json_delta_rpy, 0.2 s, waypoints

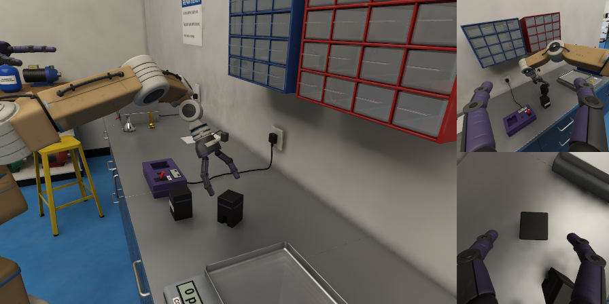R 428 -564 124, -14 -51 -85, -97 26 0, 112, tips 0 -65 146, 0 64 147. L 300 -55 476, 28 -96 -7, -95 -27 -16, 126, tips 0 75 146, 0 -74 147. Camera -322 -845 551, 87 31 -38, 35 -94 2

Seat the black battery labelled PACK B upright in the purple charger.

{"right": {"position": {"x": -2.6, "y": -5.3, "z": -8.7}, "rotation": {"roll": 0.0, "pitch": 0.0, "yaw": 0.1}, "grip": 0.77, "thumb": {"thumb_x": 0.0, "thumb_y": 11.0, "thumb_z": 0.0}, "index": {"index_x": 0.0, "index_y": -9.0, "index_z": 0.0}}, "left": {"position": {"x": 0.3, "y": 0.6, "z": 0.0}, "rotation": {"roll": -0.1, "pitch": 0.0, "yaw": 0.0}}}
